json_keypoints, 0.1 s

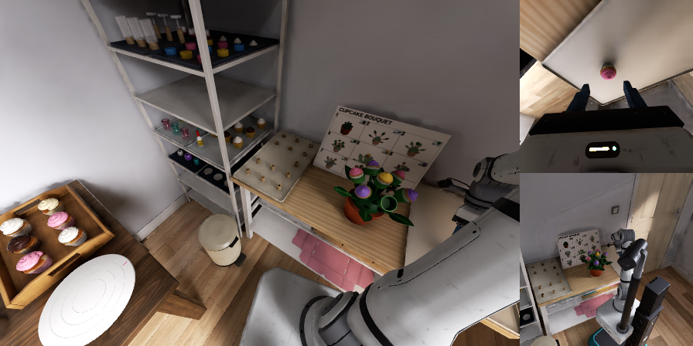R 422 -335 116, -24 -24 -94, 72 -70 0, 62. Base. Camera -2 177 641, 64 23 -74, 34 -94 0
{"arm": {"points": [451.0, -306.1, 228.7, 392.5, -306.7, 116.1, 451.4, -364.2, 115.9]}, "base": [0.0, 0.0, 0.000]}

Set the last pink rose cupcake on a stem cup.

{"arm": {"points": [445.5, -317.0, 199.4, 387.1, -318.2, 86.7, 446.2, -375.7, 86.9]}}
